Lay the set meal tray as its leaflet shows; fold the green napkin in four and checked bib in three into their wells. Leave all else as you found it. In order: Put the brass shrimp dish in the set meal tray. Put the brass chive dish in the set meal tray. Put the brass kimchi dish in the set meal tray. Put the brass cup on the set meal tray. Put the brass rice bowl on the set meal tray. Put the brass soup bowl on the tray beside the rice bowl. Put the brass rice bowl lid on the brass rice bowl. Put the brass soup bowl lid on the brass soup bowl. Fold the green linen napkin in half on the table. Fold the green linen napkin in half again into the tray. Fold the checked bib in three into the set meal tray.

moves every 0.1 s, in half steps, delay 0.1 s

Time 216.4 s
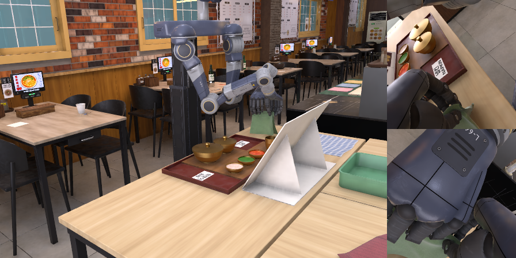C517 R594609667500600500565500576000t517545621i521559625m504556624r488552621l472555609e518594668 L577609682500600499565500576000t518455622i524442626m505445625r487449622l473448609e555601744

R495468491 L494466493e528498487
R496470494 L495470496e539498500
R498472495 L497472497e542498504
R498472495 L495472496e542496504
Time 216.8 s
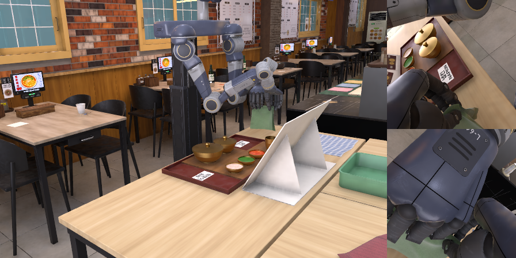C517 R593602666500600500565500576000t517545621i521558625m504556624r488552621l472555609e521592667 L577602681500600500565500576000t518455622i524442626m505445625r487449622l473448609e562601742

R496476494 L495476497e538496504
R496482494 L496482498e528496502
R499488497 L496488498
R498494499
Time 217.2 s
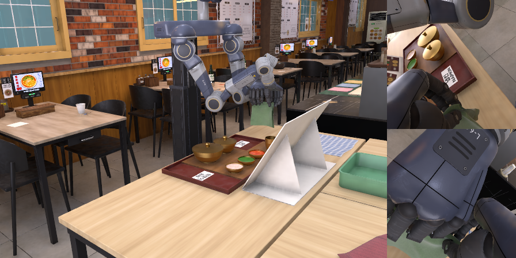C517 R593597664500600500565500576000t517545621i521559625m504556624r488552621l472555609e523591667 L576597680500600500565500576000t518455622i524442626m505445625r487449622l473448609e568600742

hold
hold
hold
R500500500
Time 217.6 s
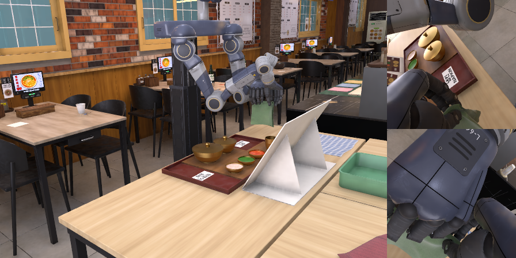C517 R593597664500600500565500576000t517545621i521559625m504556624r488552621l472555609e523591667 L576597680500600500565500576000t518455622i524442626m505445625r487449622l473448609e568600742

hold
hold
hold
hold
